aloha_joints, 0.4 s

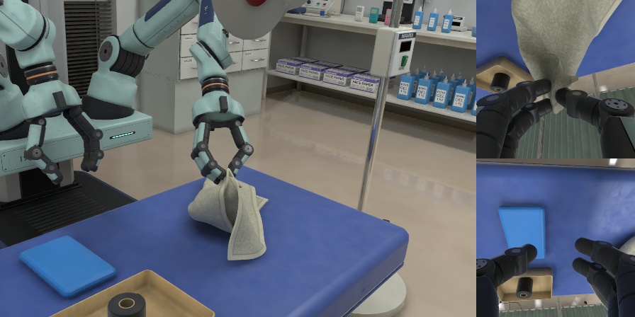R joints 38 16 44 124 -60 41 -60, 548 -251 171, 33 9 -94, 2 99 10, 49, tips 0 -37 177, 15 35 178, -15 35 178. L joints -2 47 25 90 -73 25 -58, 775 -38 179, 56 -38 -74, 49 87 -7, 2, tips 0 11 174, 15 -13 177, -15 -13 177. Torso joints 152. Camera 1395 -731 569, -60 71 -36, 74 66 7
[-0.036, 0.813, 0.431, 1.573, -1.266, 0.438, -1.016, 0.01, 0.000, 0.011, 0.174, 0.015, -0.013, 0.177, -0.015, -0.013, 0.177, 0.664, 0.271, 0.773, 2.162, -1.041, 0.711, -1.044, 0.32, 0.000, -0.037, 0.177, 0.015, 0.035, 0.178, -0.015, 0.035, 0.178, 0.152]

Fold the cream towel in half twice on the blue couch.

[-0.120, 1.045, 0.410, 1.322, -1.278, 0.502, -1.137, 0.00, 0.000, -0.011, 0.162, 0.015, 0.004, 0.169, -0.015, 0.007, 0.168, 0.665, 0.271, 0.774, 2.161, -1.039, 0.711, -1.047, 0.33, 0.000, -0.037, 0.177, 0.015, 0.035, 0.178, -0.015, 0.036, 0.178, 0.152]
